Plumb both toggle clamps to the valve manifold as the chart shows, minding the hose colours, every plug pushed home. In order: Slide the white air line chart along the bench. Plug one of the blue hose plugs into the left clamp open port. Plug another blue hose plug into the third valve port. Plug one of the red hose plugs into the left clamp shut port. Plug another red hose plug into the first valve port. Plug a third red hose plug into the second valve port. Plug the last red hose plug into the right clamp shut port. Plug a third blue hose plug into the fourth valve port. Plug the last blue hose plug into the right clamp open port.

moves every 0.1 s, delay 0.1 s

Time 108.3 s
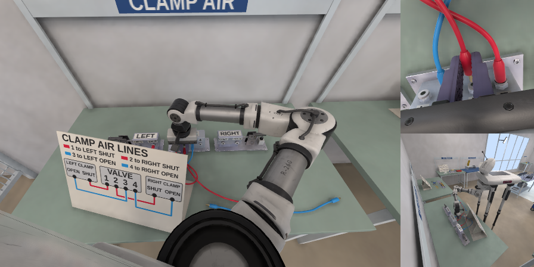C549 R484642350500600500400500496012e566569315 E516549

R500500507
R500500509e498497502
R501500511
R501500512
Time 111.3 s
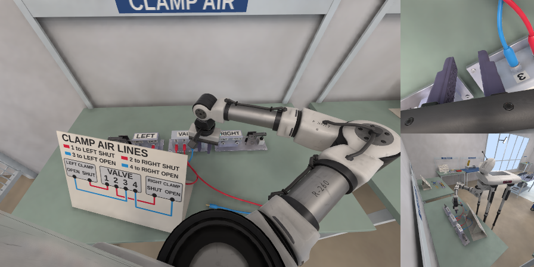C549 R511634343500600501406500535028e584562291 E516549

R546500482499519500500e522496453
R546499482499520500500e518496452
R546498482500520500500e514497451
R547498483500520499500e511496452
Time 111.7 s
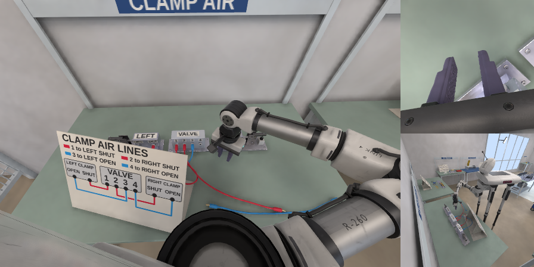C549 R531634335499600500421499561028e592561269 E516549

R548499483499520499500e508497454
R547500482499520500500e506498453
R547499482500520500500e503497454
R547499483500520500500e500497457
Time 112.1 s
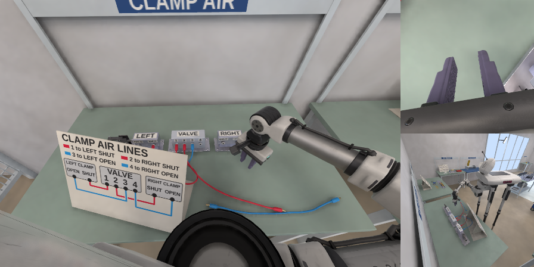C549 R554634326500600500446500584028e595560249 E516549

R547499484500519500500e498498462
R542499485500517499500
R537499487500516499500
R528499490500512500500
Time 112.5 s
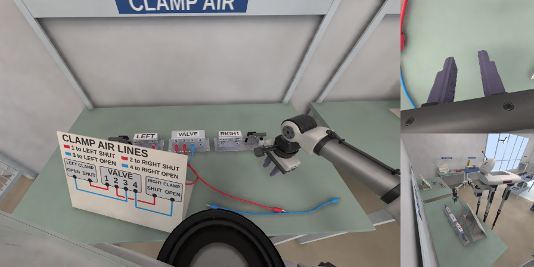C549 R570634320500600500467500595028e593560234 E516549

R519499493500508500500
R510500496
R503500498499502500500
hold
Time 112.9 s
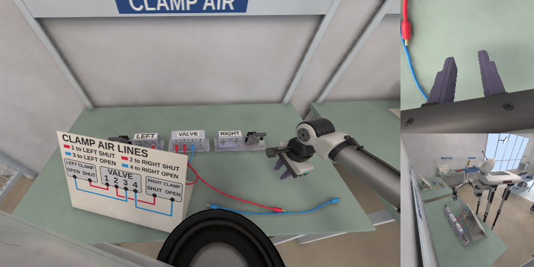C549 R575633318500600500475500597028e593560230 E516549

R500500500500500499500
hold
hold
R498503493500504500500
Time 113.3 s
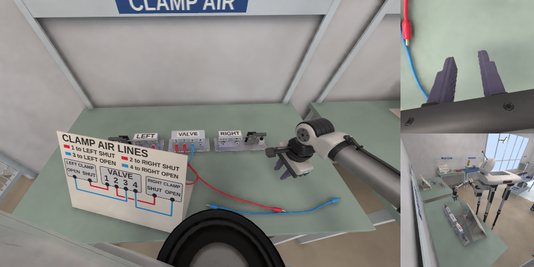C549 R575633318500600500476500597028e593560230 E516549

R497506484500508500500e496498484
R497509474500512501500e493498475
R496511467500516501500
R495514463500518500500
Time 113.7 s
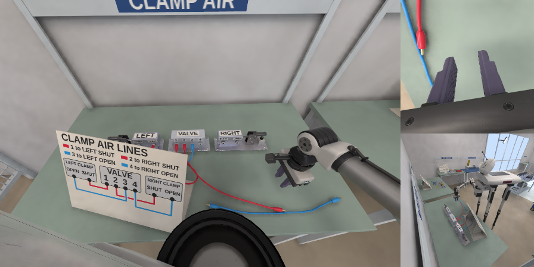C549 R574636307500600500493500600028e590559220 E516549

R495516463500518500500
R496520468500515500500
R497522475500512500500
R499523485500507500500e496508489
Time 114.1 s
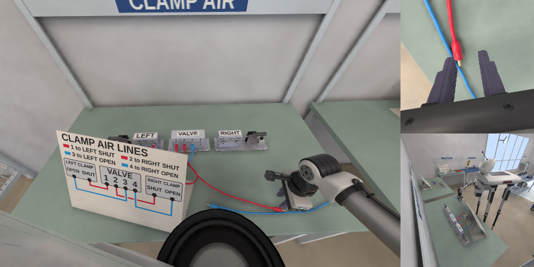C549 R572645294500600501516499599028e585563207 E516549

R500522493499503500500e501508498
R499519499e503510503
R499514501e503508503
R500507500500500500500e501504501
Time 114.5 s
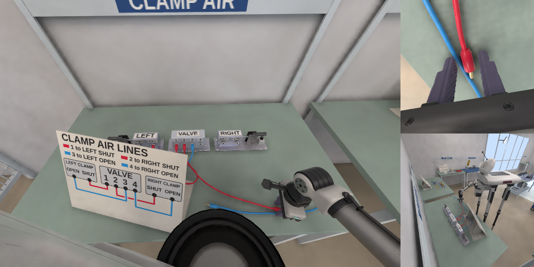C549 R571652292500600500519500598029e586566207 E516549

R500504500e501501500
hold
hold
R501504500
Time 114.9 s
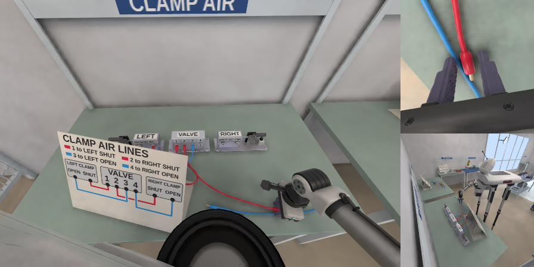C549 R572654292500600500519500598028e586567208 E516549

hold
R502504500
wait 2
R501504500501500500471
hold
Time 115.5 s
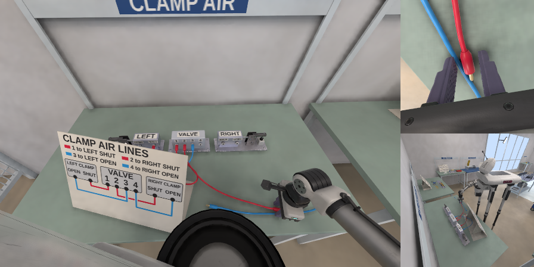C549 R572654292499600500519500598028e586567207 E516549

R502504500500500499500
hold
hold
hold
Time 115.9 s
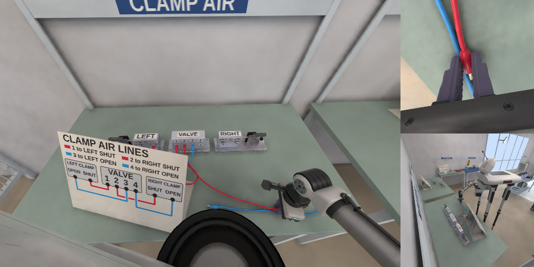C549 R572654292500600500519500598012e586567207 E516549

hold
hold
R500495501
R500484501
R498469503500497500500
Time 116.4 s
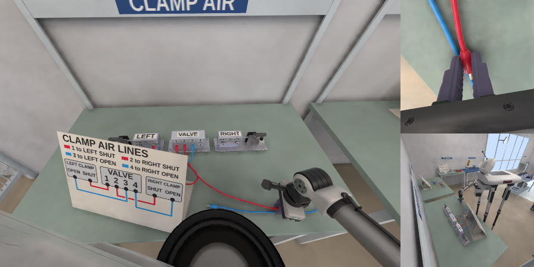C549 R572651292500600500519500598012e585565206 E516549

R494461507500493500500
R487468516500486500500e504482516
R480480525500478500500e510489529
R478490529500474500500e514497536
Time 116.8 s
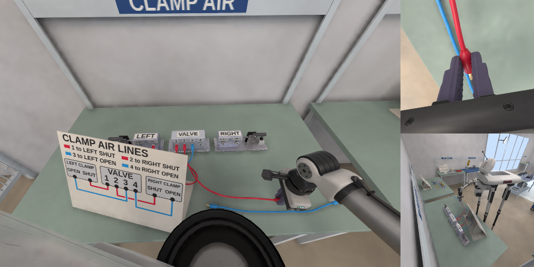C549 R565636300500600500493500600012e587557213 E516549

R478496528500474501500e514501538
R477499528500474501500e513503540
R476500529500474500500e511504541
R476500529501474500500e507504542
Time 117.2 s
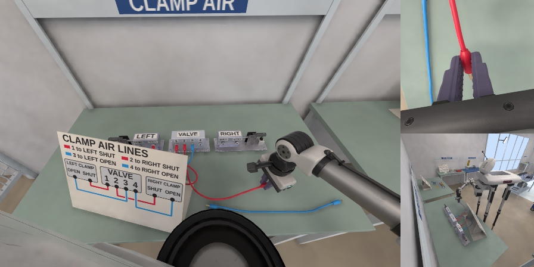C549 R557636311500600500459500591012e593559231 E516549

R477499528501474500500e505503541
R477498528500474500500
R477498528500474500500
R476499528500474500500
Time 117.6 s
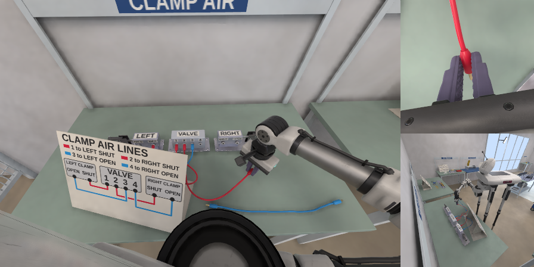C549 R546635324500600500427500568012e595560249 E516549

R476500527501474500500
R477499527501474500500e495502539
R478498528500475500500e493500539
R477498528500475500500e491502539
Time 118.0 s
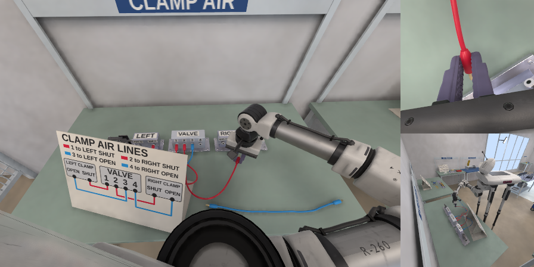C549 R535634338500600500405500530012e593561267 E516549

R477500528500475500500e491505537
R480506526500477500500e490507534
R483514523501481500500e490510530
R489518517501488501500e493511520
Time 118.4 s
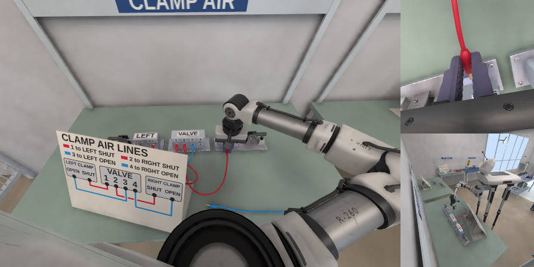C549 R528637347500600500400500501012e588564282 E516549

R495517510e496510511
R499511504500499500500
hold
hold
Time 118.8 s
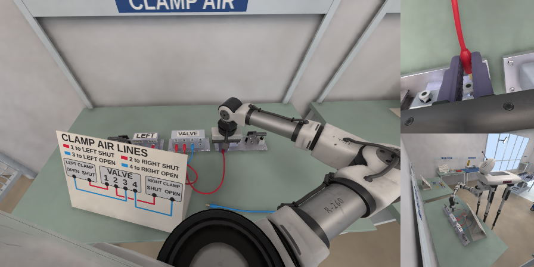C549 R526642350500600500400500496012e587567285 E516549

hold
R503498500
R506496501
R504497502
R502499504
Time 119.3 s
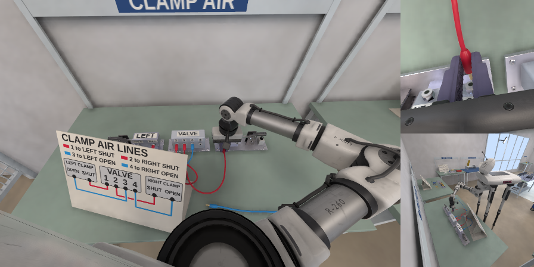C549 R528641350500600500400500496012e588567284 E516549

R500500506
R500500507
R499500508
R500499510
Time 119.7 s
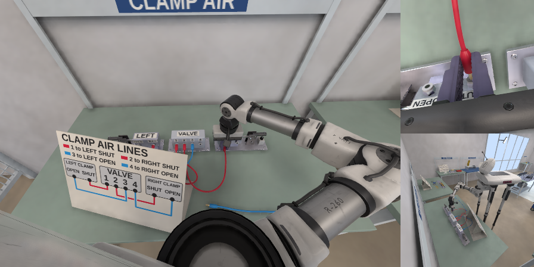C549 R528641353500600499400500496012e587567287 E516549

R500499512
R500499512
R500500511
R500500507
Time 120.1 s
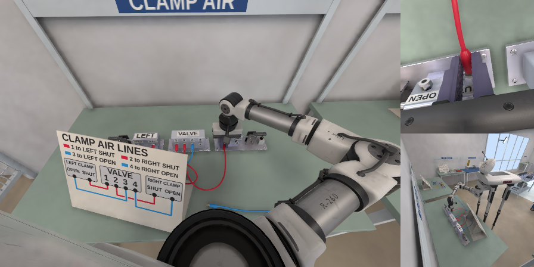C549 R528641356500600498400500496012e586568289 E516549

R500500501
R500500497
R500499496
R500499496
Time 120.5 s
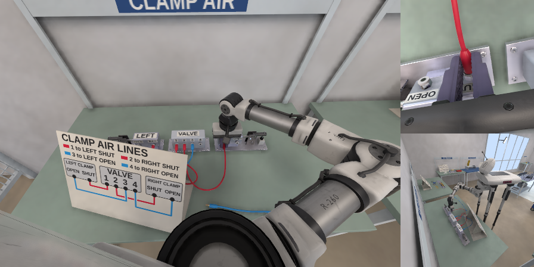C549 R528641355500600500400500497012e586568287 E516549

hold
hold
R500499496499500500516
hold
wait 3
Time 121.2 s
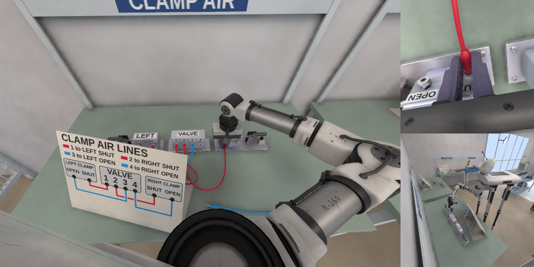C549 R528641355500600500400500496018e587568287 E516549

hold
hold
hold
hold
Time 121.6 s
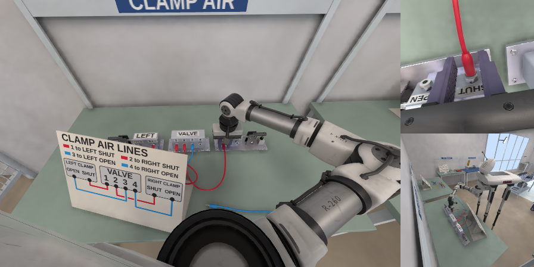C549 R528641354500600500400500497028e587568287 E516549

R500490500e500492499
R500481499500498500500e500487497
R499482492500490500500e502489493
R497489486500482500500
